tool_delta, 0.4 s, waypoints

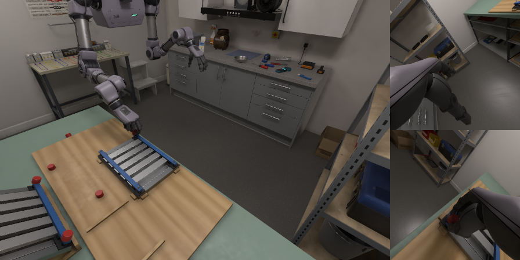R -291 563 748, 0 100 0, 91 0 -41, 19, tips 14 31 124, 22 64 125, 5 65 125, -11 40 63, -27 38 57. L 12 421 1278, 0 100 0, -75 0 66, 96, tips 15 12 123, 26 -105 124, 5 -106 125, -16 -106 122, -40 -102 103. Base. Camera 634, 1 60 80, 100 -2 0

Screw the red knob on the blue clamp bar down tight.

R500502500499499604485t502513496i499494498m500493497r500501495l500500497 L500500500500500500500 B500500500
